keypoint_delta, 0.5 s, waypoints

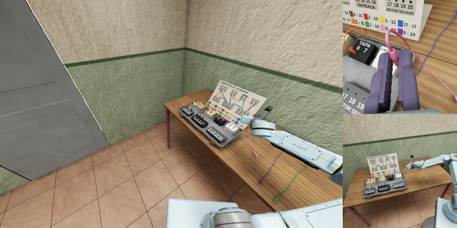R 504 476 515, 41 39 82, 90 0 -44, 9. Base. Camera 741, 0 65 76, 100 0 0

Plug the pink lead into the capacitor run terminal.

R459596605503498499487498508 B500500500
